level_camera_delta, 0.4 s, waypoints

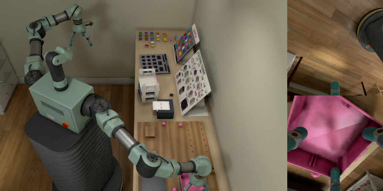R 302 1334 556, 0 100 0, 3 0 -100, 92, tips 0 -54 146, 46 27 146, -46 27 146. L -422 1083 1509, 0 100 0, 88 0 -48, 142, tips 0 82 147, 71 -41 147, -71 -41 147. Base. Camera 1391, 2 74 67, 100 -2 0

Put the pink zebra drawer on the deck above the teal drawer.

R500508500500500500500i500500500m500500500 L500500500500500500500 B500500500
